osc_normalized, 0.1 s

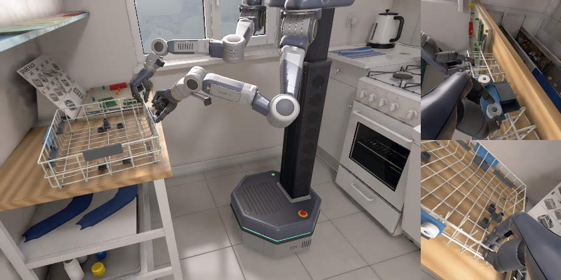R 651 -48 932, 0 0 -100, 99 13 0, 0, tips 16 40 123, 24 52 126, 7 51 125, -10 43 56, -22 42 51. L 602 131 919, 69 9 -72, -13 99 0, 12, tips 15 -28 124, 16 -65 125, 6 -45 63, -10 -42 56, -22 -42 51. Base. Camera 596 1063 1328, -18 -85 -50, -97 24 -6

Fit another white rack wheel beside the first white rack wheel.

[0.000, 0.000, 0.000, 0.000, 0.000, 0.000, 1.00, 0.000, 0.000, 0.000, 0.000, 0.000, 0.000, 0.000, 0.000, 0.000, 0.000, 0.000, 0.000, 0.000, 0.000, 0.000, -0.003, 0.003, 0.020, 0.000, 0.000, 0.000, 1.00, 0.000, 0.000, 0.000, 0.000, 0.000, 0.000, 0.000, 0.000, 0.000, 0.000, 0.000, 0.000, 0.000, 0.000, 0.000, 0.000, 0.000, 0.000]
